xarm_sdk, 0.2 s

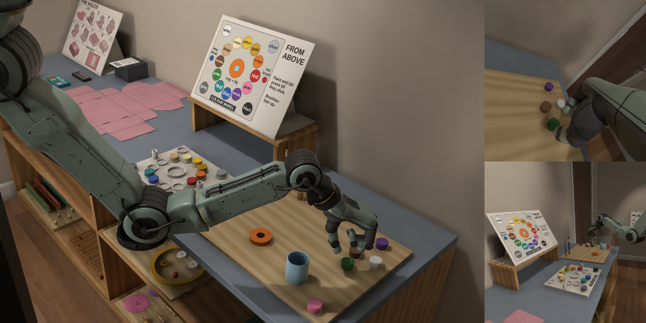R 759 98 78, 4 0 -100, 99 12 4, 21, tips 19 28 148, 20 84 150, 8 52 90, -13 49 79. Base. Camera 554 -799 831, -5 86 -51, 100 7 2
arm.set_servo_cartesian([759.5, 98.0, 78.3, 177.8, 0.0, 96.8])
arm.set_gripper_position(156)
arm.move_thumb(19.3, 28.0, 148.3)
arm.move_index(20.0, 84.4, 150.2)
arm.move_middle(8.3, 52.2, 89.5)
arm.move_ring(-13.4, 48.6, 79.3)
base.move(0.0, 0.0, 0.0)

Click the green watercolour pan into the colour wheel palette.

arm.set_servo_cartesian([760.5, 99.0, 66.1, 177.8, 0.0, 96.8])
arm.set_gripper_position(157)
arm.move_thumb(19.5, 28.6, 148.3)
arm.move_index(19.5, 83.8, 150.2)
arm.move_middle(8.2, 52.8, 89.3)
arm.move_ring(-13.4, 48.6, 79.0)
